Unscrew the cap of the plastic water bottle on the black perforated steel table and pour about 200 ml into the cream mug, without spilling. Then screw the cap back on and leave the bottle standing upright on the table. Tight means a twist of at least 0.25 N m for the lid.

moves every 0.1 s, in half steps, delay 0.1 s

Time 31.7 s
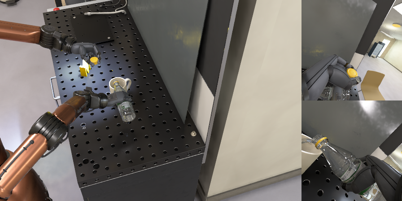C549 R471790499544586527584450521032t512511603i521559605m502553606r490560602e418727414 L449723490551529419416500446009t513479603i514454604m505461552r492463546e333692493

R498494499
R498494499496500498500
R499494497496500498500
R501492498496500500500
R500492500496500500500
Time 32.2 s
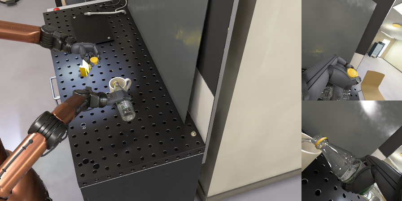C549 R471789499545586524583450523032t512511603i521559605m502553606r490560602e417726414 L449723490551529419416500446009t513479603i514454604m505461552r492463546e333692493

R498494499496500498500
R498494499496500498500
R498494499496500498500
R498492499496500498500 Lt503472490i504520490
hold
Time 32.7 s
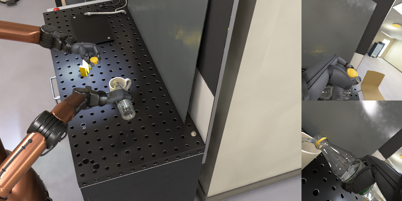C549 R471788499546586521583450525032t512511603i521559605m502553606r490560602e417726414 L449723490551529419416500446009t514479603i514454604m505461552r492463546e333692493

R500494500496500498500
R500494500496500500500
R498494499496500500500
R499494497496500498500
R498494499496500498500
